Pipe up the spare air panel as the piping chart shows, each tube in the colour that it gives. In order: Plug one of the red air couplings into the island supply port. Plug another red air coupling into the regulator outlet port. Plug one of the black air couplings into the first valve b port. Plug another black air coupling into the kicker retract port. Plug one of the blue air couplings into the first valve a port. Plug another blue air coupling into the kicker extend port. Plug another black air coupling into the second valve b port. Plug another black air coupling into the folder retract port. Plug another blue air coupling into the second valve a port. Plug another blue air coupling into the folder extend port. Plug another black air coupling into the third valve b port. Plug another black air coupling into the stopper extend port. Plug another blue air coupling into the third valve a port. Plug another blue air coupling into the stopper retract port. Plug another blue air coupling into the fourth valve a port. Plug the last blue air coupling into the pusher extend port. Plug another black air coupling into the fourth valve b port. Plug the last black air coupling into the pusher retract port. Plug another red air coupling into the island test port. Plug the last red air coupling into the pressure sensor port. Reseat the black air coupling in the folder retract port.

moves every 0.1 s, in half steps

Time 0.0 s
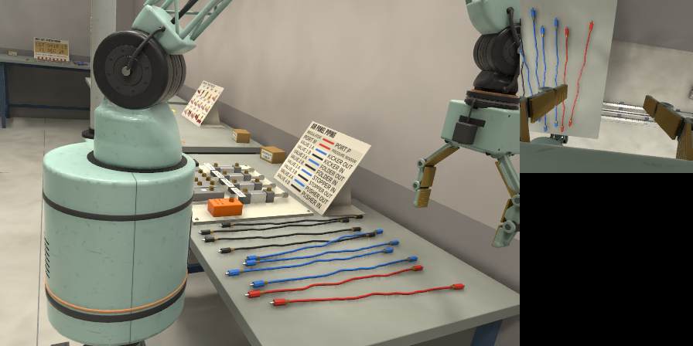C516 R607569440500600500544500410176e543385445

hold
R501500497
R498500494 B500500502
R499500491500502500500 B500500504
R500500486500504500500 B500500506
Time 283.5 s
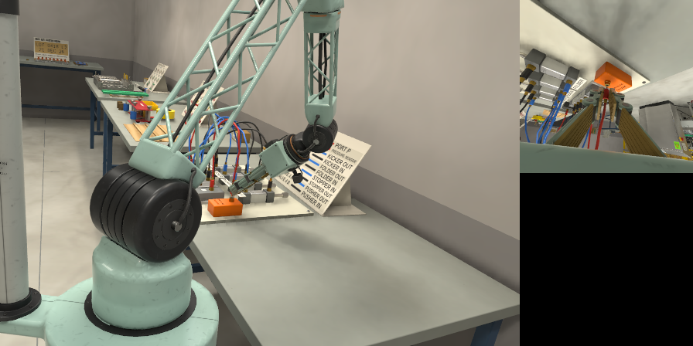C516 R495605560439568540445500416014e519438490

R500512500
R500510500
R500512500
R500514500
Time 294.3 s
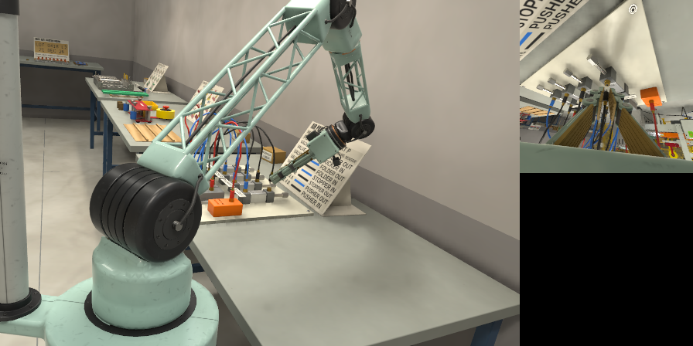C516 R528603600431570517476500403013e534465515

hold
hold
R500502500499500498500
R497508499499500496500
R497510499500500493500
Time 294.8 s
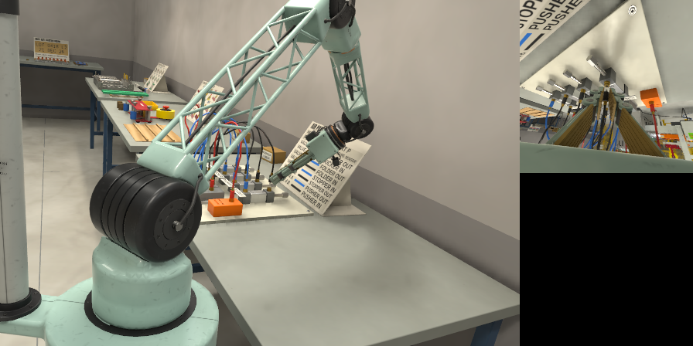C516 R528604600432571516476500403014e534465515

R497510499499500491500
R498510501
R498512501
R500512500
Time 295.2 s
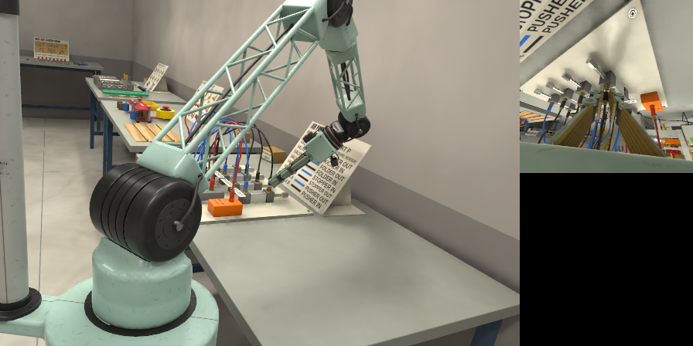C516 R528607600435574516476500403013e532464515

R500510500
R500512500
R500514500499500498500
R500516500
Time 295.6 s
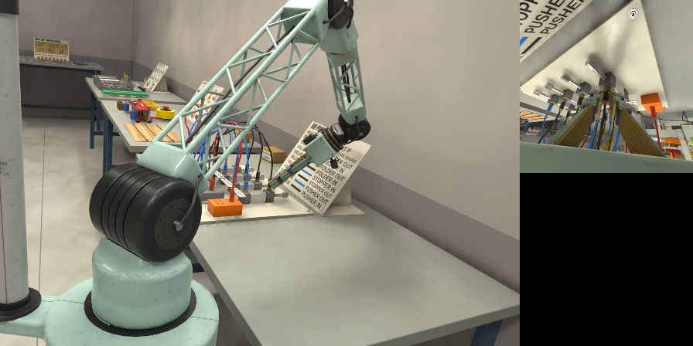C516 R528608600434573516476500403013e533466516

R500518500
R500518500
hold
hold
hold
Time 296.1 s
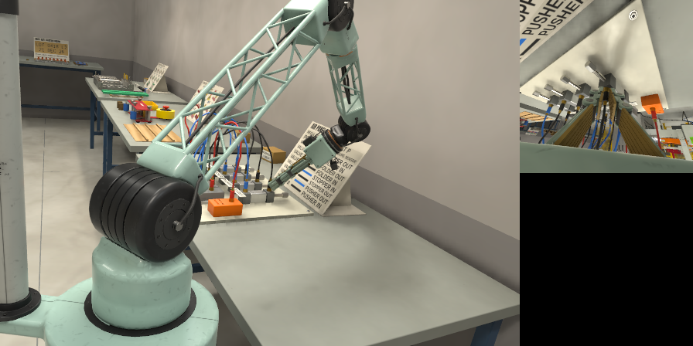C516 R528609600434573516476500403013e534467516

hold
R500504500
R500498500
hold
hold
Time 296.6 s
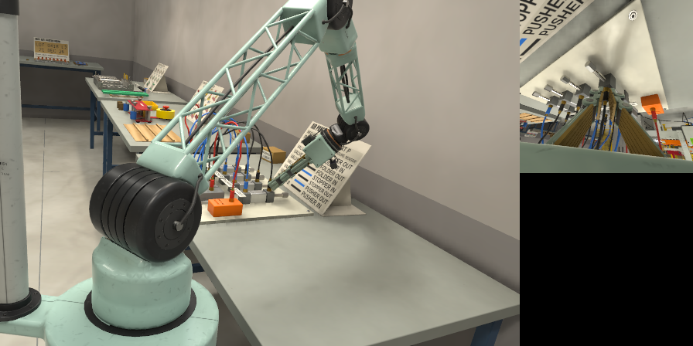C516 R528609600435574516476500403013e533466516

R502498499500500500511
hold
hold
R500498500
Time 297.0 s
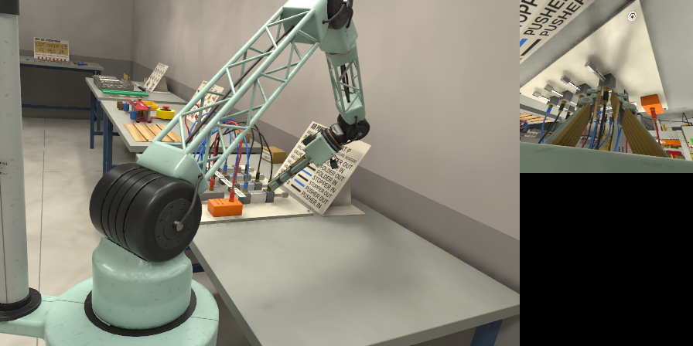C516 R528609600435574516476500403025e533466516

hold
hold
R506492498
R518476495
R532458491
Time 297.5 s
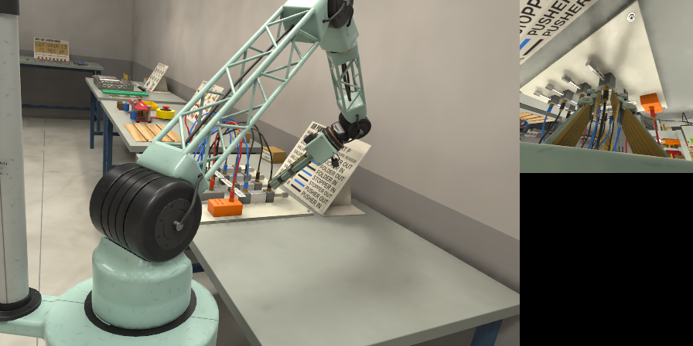C516 R529607600435574516476500403025e533465515

R544442488
R552426480501500502540
R557410470501500502540
R556402461500500500540
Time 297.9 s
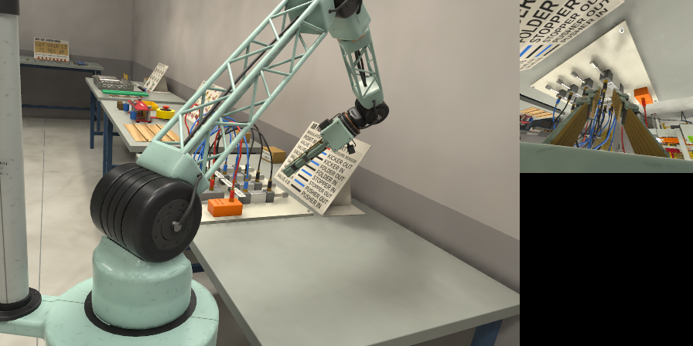C516 R539593596435574517476501403032e535458506

R552402456498498501540
R548404457498498504527
R545412459498498504500
R537422461
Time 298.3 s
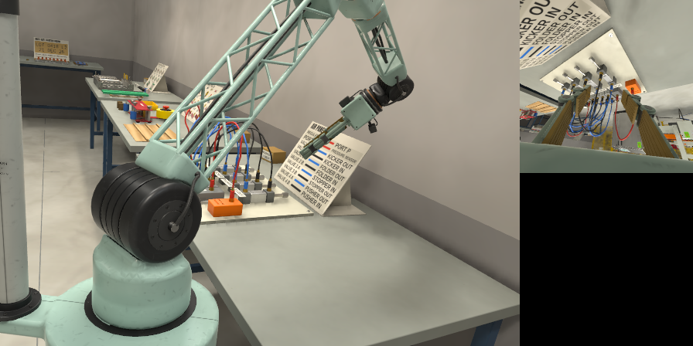C516 R552569585435574517475501403080e536450495

R531434467
R526448474498498501500
R520458480
R511472488
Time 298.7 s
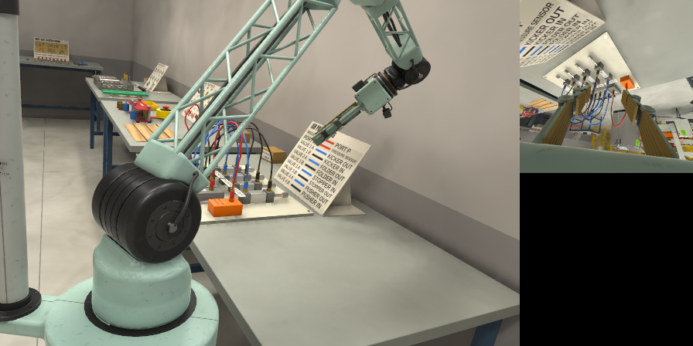C516 R558557579436575517476501403080e536446489

R507490496
hold
hold
hold
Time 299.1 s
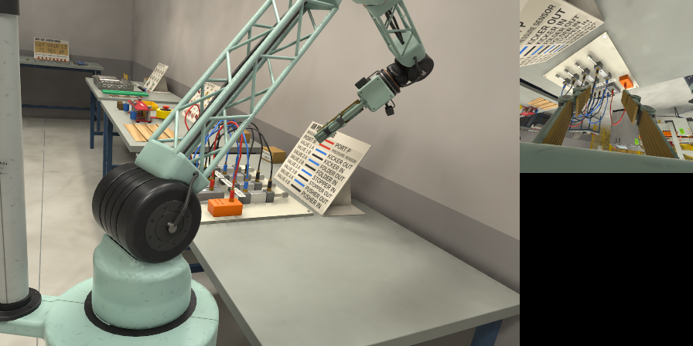C516 R559555579435574516476500403080e536446489

hold
hold
hold
hold
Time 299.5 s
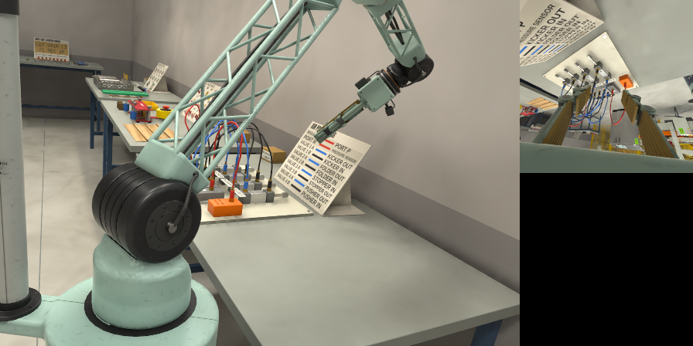C516 R559555579435574516476500403080e536447489

hold
hold
hold
hold
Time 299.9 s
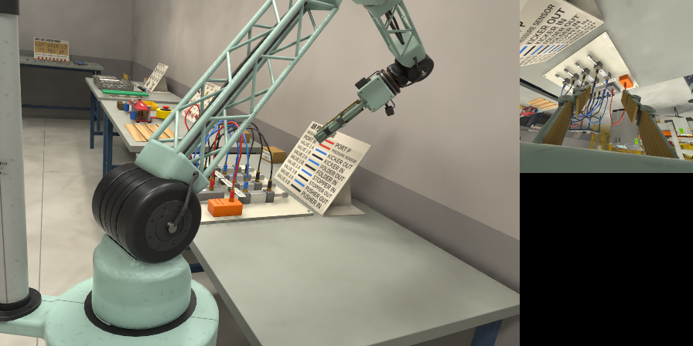C516 R559555579435574516476500403080e536447489

done
